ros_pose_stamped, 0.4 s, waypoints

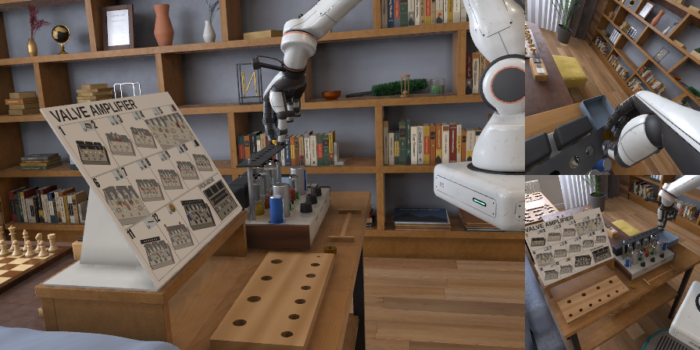R 499 -402 991, 1 0 -100, 18 -98 0, 14, tips 22 49 176, 34 88 178, 8 81 176, -14 61 79, -31 59 72. Base. Camera 700 1028 1178, -10 -97 -20, -99 12 -6
pose: {position: {x: 0.4992, y: -0.4016, z: 0.9909}, orientation: {x: -0.996, y: -0.090, z: -0.007, w: 0.001}}
gripper: {position: 0.0140}
thumb: {thumb_x: 0.0217, thumb_y: 0.0489, thumb_z: 0.1759}
index: {index_x: 0.0342, index_y: 0.0878, index_z: 0.1781}
middle: {middle_x: 0.0078, middle_y: 0.0808, middle_z: 0.1757}
ring: {ring_x: -0.0144, ring_y: 0.0613, ring_z: 0.0793}
little: {little_x: -0.0310, little_y: 0.0592, little_z: 0.0719}
base: {forward: 0.0000, left: 0.0000, turn_left: 0.000}

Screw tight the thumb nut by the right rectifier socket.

pose: {position: {x: 0.5024, y: -0.4015, z: 0.9913}, orientation: {x: -0.986, y: 0.167, z: 0.001, w: 0.001}}
gripper: {position: 0.0000}
thumb: {thumb_x: 0.0304, thumb_y: 0.0762, thumb_z: 0.1656}
index: {index_x: 0.0305, index_y: 0.0687, index_z: 0.1712}
middle: {middle_x: 0.0078, middle_y: 0.0755, middle_z: 0.1732}
ring: {ring_x: -0.0149, ring_y: 0.0612, ring_z: 0.0796}
little: {little_x: -0.0302, little_y: 0.0589, little_z: 0.0724}
base: {forward: 0.0000, left: -0.0001, turn_left: 0.000}
